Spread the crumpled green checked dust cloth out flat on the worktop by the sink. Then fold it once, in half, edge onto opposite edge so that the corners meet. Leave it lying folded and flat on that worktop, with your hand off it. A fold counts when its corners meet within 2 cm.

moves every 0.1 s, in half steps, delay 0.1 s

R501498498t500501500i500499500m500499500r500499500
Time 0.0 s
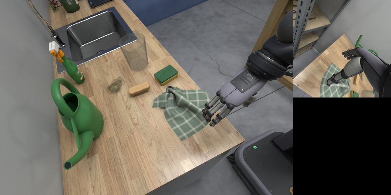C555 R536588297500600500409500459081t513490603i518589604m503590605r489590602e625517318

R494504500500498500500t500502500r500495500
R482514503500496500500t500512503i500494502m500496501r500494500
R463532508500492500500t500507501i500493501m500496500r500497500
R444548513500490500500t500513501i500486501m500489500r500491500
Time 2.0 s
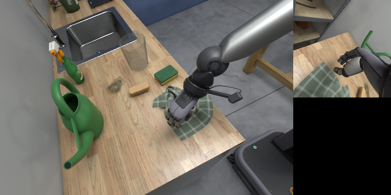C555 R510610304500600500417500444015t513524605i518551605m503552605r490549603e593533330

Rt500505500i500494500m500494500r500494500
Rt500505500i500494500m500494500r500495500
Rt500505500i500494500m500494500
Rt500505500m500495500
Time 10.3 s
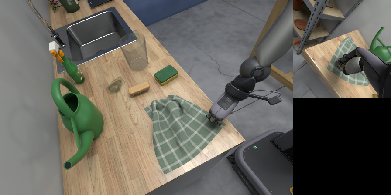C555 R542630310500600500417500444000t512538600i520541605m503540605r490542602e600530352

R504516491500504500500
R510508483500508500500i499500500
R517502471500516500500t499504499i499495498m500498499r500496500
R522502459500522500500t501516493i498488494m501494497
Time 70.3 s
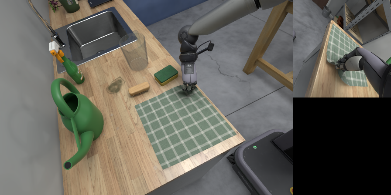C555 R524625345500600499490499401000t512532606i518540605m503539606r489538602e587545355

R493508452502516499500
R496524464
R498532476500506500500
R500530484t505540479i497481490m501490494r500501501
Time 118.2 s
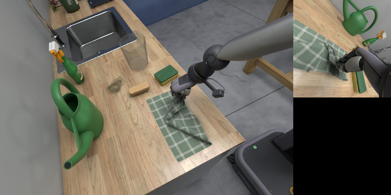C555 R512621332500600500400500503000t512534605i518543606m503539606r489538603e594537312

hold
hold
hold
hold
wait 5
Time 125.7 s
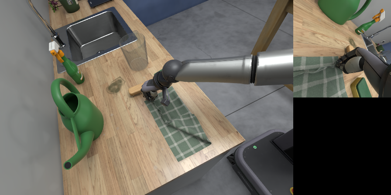C555 R483630341500600500408500539012t512528604i518554606m502552606r488554603e575570312

Rt500496500i500502499
Ri500498500
R496500501m500501500
R488502501i500499500
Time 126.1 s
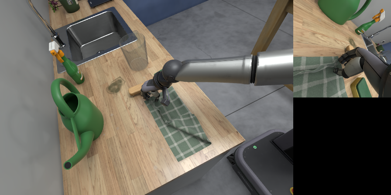C555 R483630341500600500408500539025t513520604i517558605m503558605r489558602e575570312

R476504502
R470504504
R468502505
R472500503
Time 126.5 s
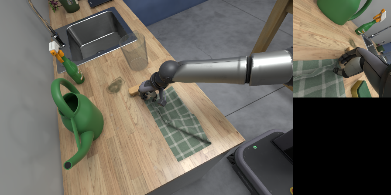C555 R479630341500600500408500539024t513521604i517558605m503558605r489558602e573575318

R478502502
R488506501
R494496502
R500474500
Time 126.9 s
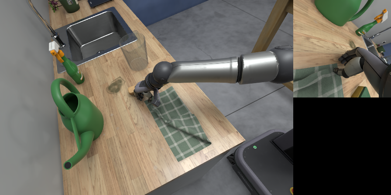C555 R476631342500600500408500539024t513521604i517558605m503558605r489558602e572580324

R507448496501494502500
R522434488501480502500
R536438482500468500500t500499500i500501500m500501500r500501500e522420452
R546452477500458500500
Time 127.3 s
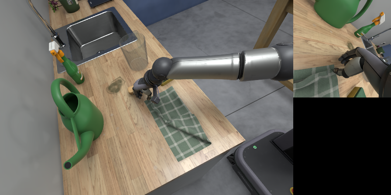C555 R477624341500600500406500534024t513521604i517558605m503558605r489558602e573571320

R551468476502454499500
R553480473500452500500
R554486471502450499500i500501500m500501500r500501500
R554488471500450500500
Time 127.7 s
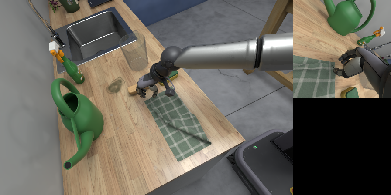C555 R484619338500600500401500510026t512520604i517559605m503559605r489559602e578558316

R554488471500450500500t500499500
R555488473500450500500e526442520
R555486473500450500500i500501500m500501500r500501500
R554486471500450500500
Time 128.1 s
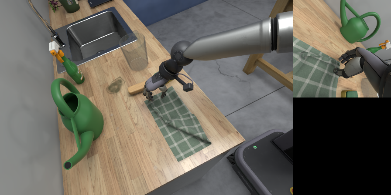C555 R492618333499600500401499483028t512519604i517559605m503560605r489560602e582548319

R554486471500450500500t500499500
R552488471500450500500
R553488473500450500500t500498500i500501500m500501500r500501500
R552488471500448500500
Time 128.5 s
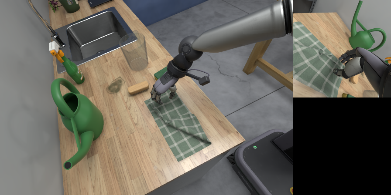C555 R500616329499600500410499457029t512519604i517560605m503561605r489561602e586542323

R553488473500450500500i500501500
R553486473500450500500
R553488473499450498500i500501500m500501500r500501500e514480515
R553488473499450498500
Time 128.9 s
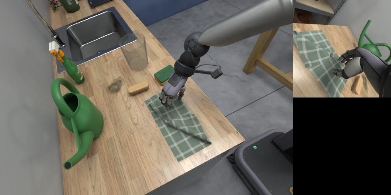C555 R508615325499600500425499434031t512517604i517561605m503561605r489562602e589537328

R552488471500450500500t500499500
R551490474500452500500
R546490477500458500500
R536492482499466498500
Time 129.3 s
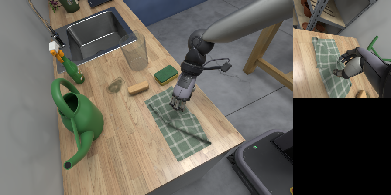C555 R516613321499600500445499417033t512517604i517562605m503562605r489562602e591535329

R525492487500476500500
hold
R509496495
hold
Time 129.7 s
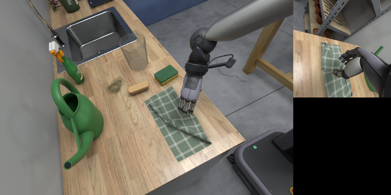C555 R520612319499600500456500410033t512516604i517562605m503562605r489562602e592534330

hold
hold
R501516498
R503536497
R505562495e477524500
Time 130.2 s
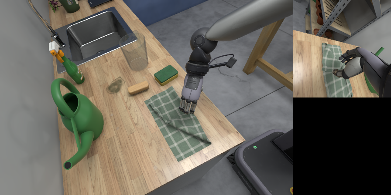C555 R520613319499600500456499410033t512516604i517562605m503562605r489562602e591534331

R505576495
R505570495
R503556495
R503542497
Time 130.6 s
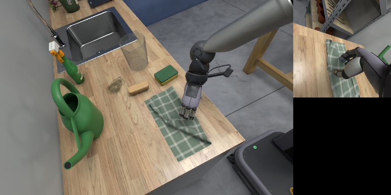C555 R520624318500600500456500410033t512516604i517562605m503562605r489562602e588539331

R503532497
R504528499
R504524499
R502516499
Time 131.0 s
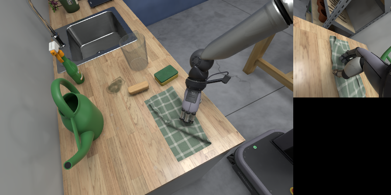C555 R520630318500600500456500410033t512516604i517562605m503562605r489562602e586541332

hold
hold
Rt500504500i500496500m500495500r501496500
Ri500495500r501495500
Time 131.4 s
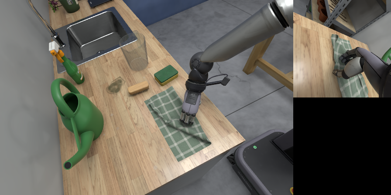C555 R520631318499600500456499410032t512517604i517561605m503561605r489562602e585541332

Rt500504500i500495500m500495500
Rt500503500i500495500m500495500r500496500
Rt500503500i500495500m500495500r500496500
Rt500503500i500495500m500495500r500496500
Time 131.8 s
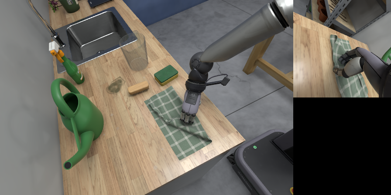C555 R520631318499600500456499410021t512522604i517555605m503555605r490556602e585541332

Rt500503500i500495500m500495500r500496500
Rt500504500i500495500m500495500r500496500
Ri500495500m500494500r500496500
Rt500504500i500495500m500494500r500496500
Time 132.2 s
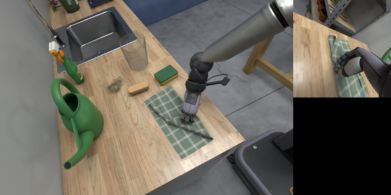C555 R520631318499600500456499410011t512525604i517549605m503549606r490551602e585541332

Rt500504500i500495500m500494500r500496500
Rt500504501i500494500m500494500r500496500
Rt500504500i500494499m500494499r500495500
Rt500506500i500494499m500494500r500495500
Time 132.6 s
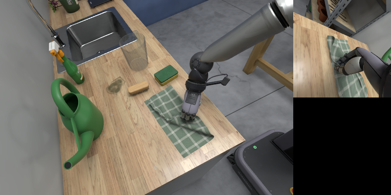C555 R520631318499600500456499410001t513529605i518543606m503542606r490546602e585541332

Rt500507500r500495500
R501500498t500507500r500495500
Rt501511497i499494498m501496498r500495500
Rt503525489i498486493m501492495
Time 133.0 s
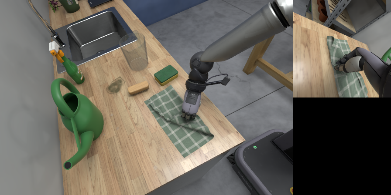C555 R520631318499600500456499410000t512530606i518541605m503540607r490540602e585541332

Rt505537480i497479489m502489493
Rt506539477i497477487m502488493
R501498498i496477487
R501488496m502489493
R500476492
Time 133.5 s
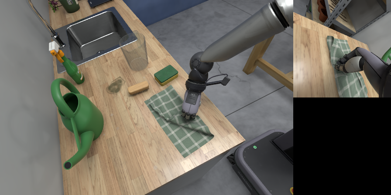C555 R520631318499600500456500410000t513531605i518541605m503538606r490538602e585541332

R497460488
R496450486
R496450486
R496456486
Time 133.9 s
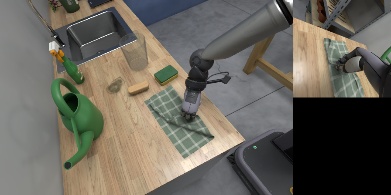C555 R520626316500600500456500410000t513532605i519541605m503538606r490538602e588539331

R497468490
hold
hold
hold
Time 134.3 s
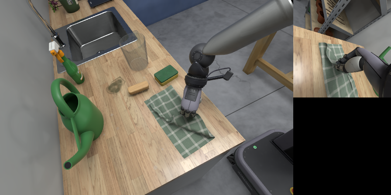C555 R519621315499600500456500410000t513532605i519541605m503538606r490538602e589537330

hold
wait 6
R497490482500496500500e497504482
R490480463500494500500
R480472443500490500500
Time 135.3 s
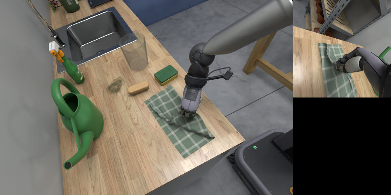C555 R519620314500600500457499410000t513532605i519541605m503538606r490538602e589538328

R475472430500486500500
R473482424500484500500
R472498421500484500500
R473514422500484500500
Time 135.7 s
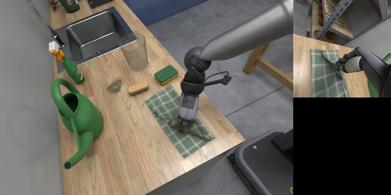C555 R515617304500600500464500407000t513532605i519541605m503538606r490538602e586541322

R474528428500486500500
R480534441500488500500
R485536454
R491536465
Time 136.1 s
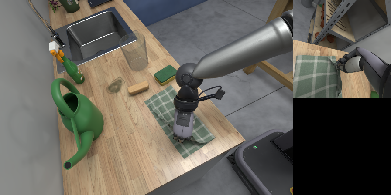C555 R510621293500600500471500404000t513532605i519541605m503538606r490538602e582549318

R495536472
R496534478
R498532484
R499522490t505537478
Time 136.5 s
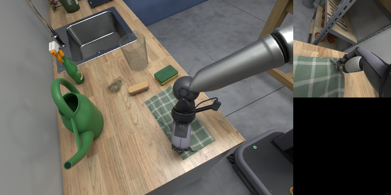C555 R509627289500600500472500404000t513532605i519541605m503538606r490538602e580554317

hold
hold
hold
R504500499500498500500
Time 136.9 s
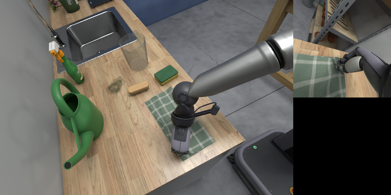C555 R509629288500600500472500404000t513532605i519541605m503538606r490538602e579555317

hold
R502498499
hold
hold
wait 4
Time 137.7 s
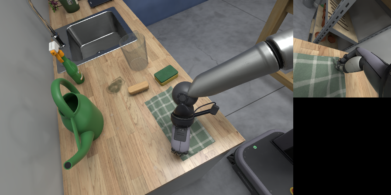C555 R509630288500600500473500404000t513532605i519541605m503539606r490538602e579555317

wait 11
Rt504528485i497484492m501495495r499504501
Rt501508495i499501498m500509500r499513501
Rt500491500i500513501m499519502r499516501
Rt500487500i499515500m499514500r500515499
Rt500484501i499515499m499512499r501509499
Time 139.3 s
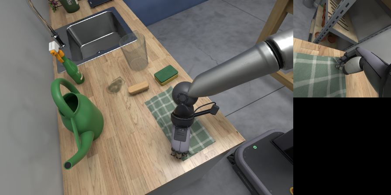C555 R509630288500600500473500404013t513528604i518552606m503554607r489553603e579555317

Rt500492500i499507499m500504498r501505499
Rt500498500i500501500
R503498497t500501500
R501502489
R499504480
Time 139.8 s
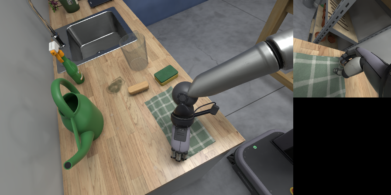C555 R509630288500600500473500404025t513520604i518558605m503558605r490558602e579555317

R497504472
R495502466
R496500464
R496500464
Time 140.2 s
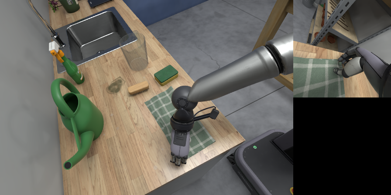C555 R508630284500600500473500404024t513521604i518558605m503558605r490558602e579558315

R497498466
R496500470
R498504478
hold
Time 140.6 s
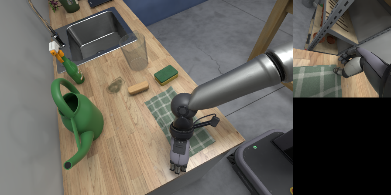C555 R507631279500600500473500404024t513521604i518558605m503558605r490558602e578560313

R502486493
R502462499501502502500t500501500i500499500m500499501r500499500e509482494
R497442513501512502500t500504499i500497499m500500501r500495500e515466496
R493434529500524500500t500502500i500498500m500498500r500499500
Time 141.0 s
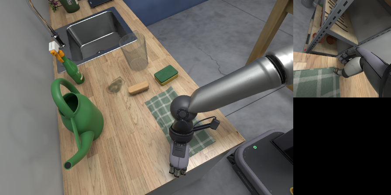C555 R507628278500600500472500404024t513521604i518557605m503558605r490557602e579558312

R489444542500536500500t500505499i500497499r500495500
R483460552500544500500t500500501i500499501m500498500r500501500
R482476557500548500500t500505499i500497499m500498499
R481484559500550500500t500500501i500499500m500498500r500501500
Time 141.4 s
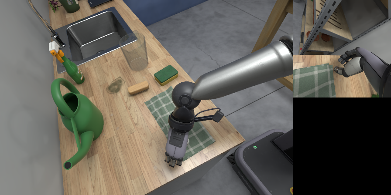C555 R504620284500600500455500411018t513524604i518554605m503556605r490554602e582552313

R483486561500550500500t500505499i500497499
R483486561501550502500t500500501i500500501r500498500
R483488561501550502500t500505499i500498500m500499500
R483488559501550502500t500499500i500500501m500498500r500498500
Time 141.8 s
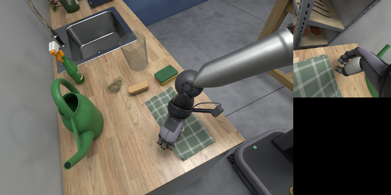C555 R501619294500600500432500426013t513527604i518552605m503554605r490554602e584548314

R483488559500550500500t500504499i500497500e509492487
R481488559500550500500t500499501i500499500m500498500r500498500
R481488559502550499500t500503500i500497499m500499500
R481490559500550500500t500499501i500499500m500498500r500498500
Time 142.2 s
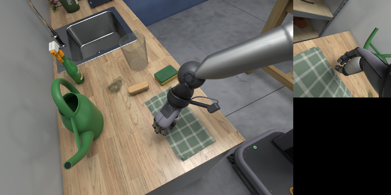C555 R498617304500600499415500448009t513529604i518550605m504552605r490552602e585547312

R483488559500548500500t500504499i500497500
R483488559501548502500t499500500i500499500m500498500r500498500
R483488559502550501500t500504499i500498500
R483490559502550499500t500500501i500499500m500498500r500498500
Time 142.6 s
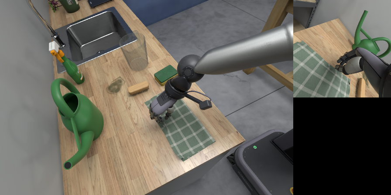C555 R495616313500600499404500472005t513531604i518548605m504550605r490550602e585548310

R482488557500550500500t500503499i500498499
R483488559500550500500t500500501i500499500m500498500r500498500
R483488559501550502500t500504499i500498500
R483488559502550501500t500500501i500500501m500498500r500498500
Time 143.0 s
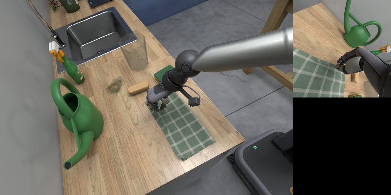C555 R491614323500600499400500499002t513533604i518547605m504548605r490548602e584551308

R482488557502548501500t500504500i500496500m500495500r500495500
R483490552500546500500i500496500
R485490545501538502500t500502500i500497500m500499500r500496500
R491492536500530500500t501513495i499492497m500497498
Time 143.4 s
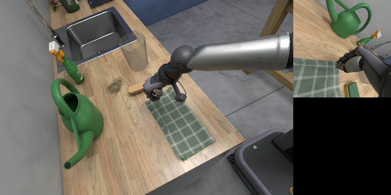C555 R488613332500600500403500525000t513535605i518544606m504544605r490544602e582557307

R496494522t503526487i498485493m500493496
R499496511500510500500t504530483i498482491m501492496
Rt503520490i498487494m501495497
Rt502507497i498495498m500497499
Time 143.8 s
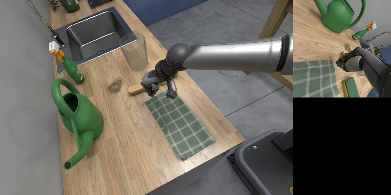C555 R487612335500600500406500535000t512544602i519540604m504543604r490542602e581559308

Rt501498500i500500501m499499500
Rt501496501i502501501m499500501
R504500499t500496500
R502512501
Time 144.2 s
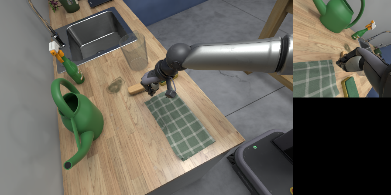C555 R487612336500600500407500536000t511541602i519542606m503543605r490542602e580559308

R502528506e493518498
R499550511
R498568515i501500500
R497568513
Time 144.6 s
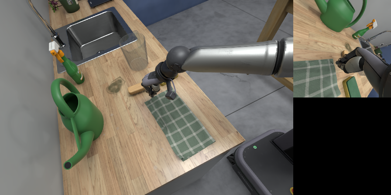C555 R487617337500600500407500536000t511540601i519542605m503543605r490542602e579562308

R499558511
R500542508i500501500
R501532504
R503526503
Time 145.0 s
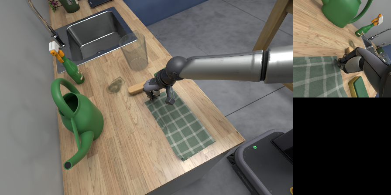C555 R486627339500600500407500536000t511540601i520541605m503543605r490542602e577566309

R501522502
R493514504t499498500
R483508505i501503501
R475502507
